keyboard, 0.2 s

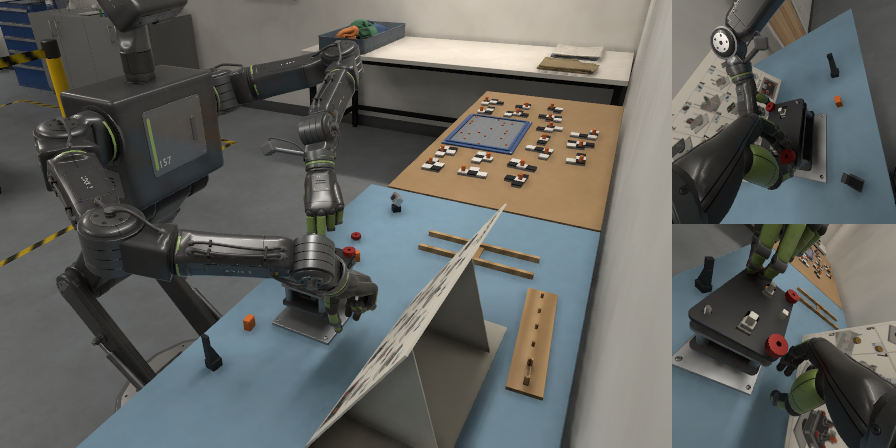R 7 615 722, 0 100 0, 58 0 81, 29, tips 15 25 125, 24 69 126, 6 69 126, -10 40 66, -21 39 60. L -49 541 887, 1 100 0, -8 0 100, 17, tips 14 -31 124, 24 -63 125, 6 -64 125, -10 -42 56, -22 -42 51. Base. Camera 673, -1 50 87, 100 2 0

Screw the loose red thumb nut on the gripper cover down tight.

L> e14 x15 ring 0 -1 -1
